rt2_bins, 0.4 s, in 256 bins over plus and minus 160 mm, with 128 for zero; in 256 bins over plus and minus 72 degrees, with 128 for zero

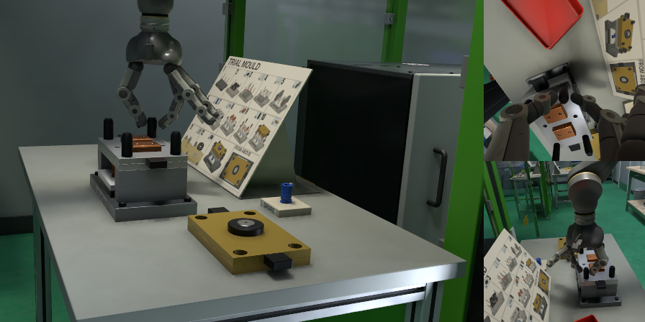R 558 -87 149, 0 0 -100, 82 -57 -1, 23, tips 0 -24 175, 30 124 158, 0 22 178, -30 121 161. Camera 41 -1190 340, 55 81 -22, 83 -55 5

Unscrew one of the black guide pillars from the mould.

0 128 128 128 128 128 41 217 128 128 128 128 128 128 128 128 128 128 129 128
